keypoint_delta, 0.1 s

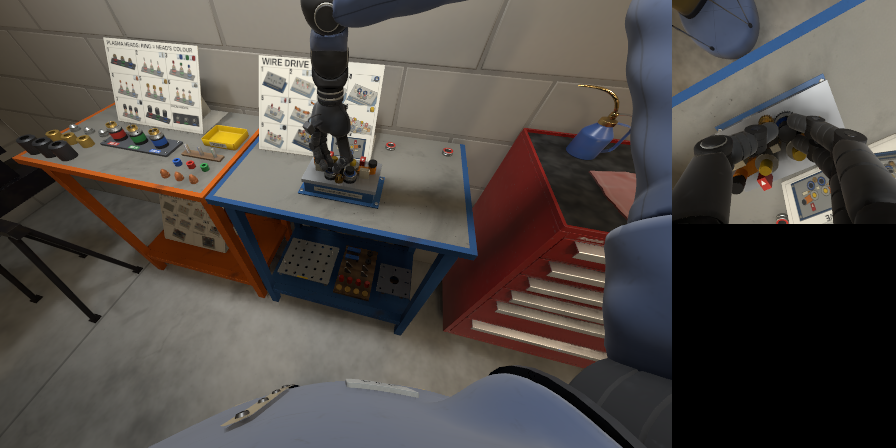R -13 429 570, 0 100 0, -71 0 71, 14, tips 0 -19 175, 15 13 176, -15 21 178. Base. Camera 535, 0 77 63, 100 0 0

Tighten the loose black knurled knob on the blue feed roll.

R502500502503500496497500503t500499500i500501500m500500500 B500500500
